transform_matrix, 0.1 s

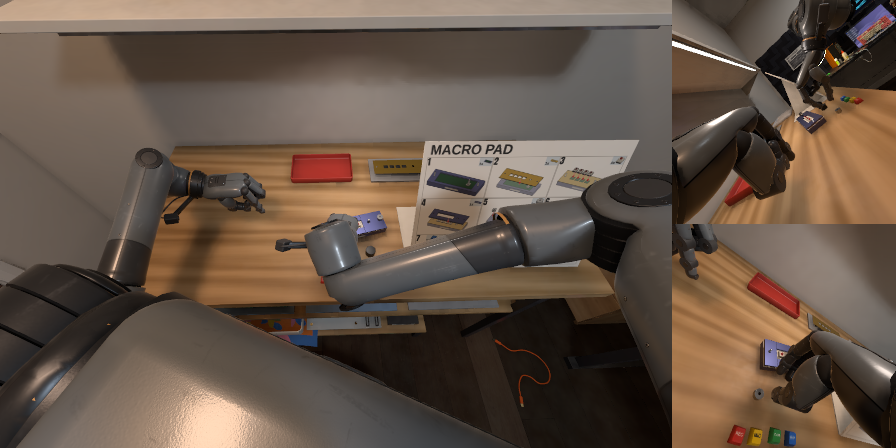R 395 139 52, 0 0 -100, 99 16 0, 18, tips 16 29 124, 25 64 125, 6 64 124, -13 40 64. L 420 359 66, 25 -47 -85, -40 75 -53, 0, tips 23 -44 81, 23 -47 124, 6 -44 75, -13 -41 67. Head 22 56. Camera 116 26 593, 52 21 -83, 37 -93 0
right matrix: -0.160 0.987 0.001 0.395 0.987 0.160 0.002 0.139 0.002 0.001 -1.000 0.052; gripper: 0.018; thumb: 0.016 0.029 0.124; index: 0.025 0.064 0.125; middle: 0.006 0.064 0.124; ring: -0.013 0.040 0.064
left matrix: -0.880 -0.402 0.252 0.420 -0.475 0.746 -0.466 0.359 0.000 -0.530 -0.848 0.066; gripper: 0.000; thumb: 0.023 -0.044 0.081; index: 0.023 -0.047 0.124; middle: 0.006 -0.044 0.075; ring: -0.013 -0.041 0.067
head: 0.382 0.978

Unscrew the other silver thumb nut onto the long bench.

right matrix: -0.030 1.000 0.001 0.415 1.000 0.030 0.002 0.126 0.002 0.001 -1.000 0.059; thumb: 0.016 0.029 0.123; index: 0.025 0.065 0.125; ring: -0.013 0.040 0.066
left matrix: -0.880 -0.403 0.252 0.420 -0.475 0.746 -0.466 0.359 0.000 -0.530 -0.848 0.066; index: 0.024 -0.046 0.123
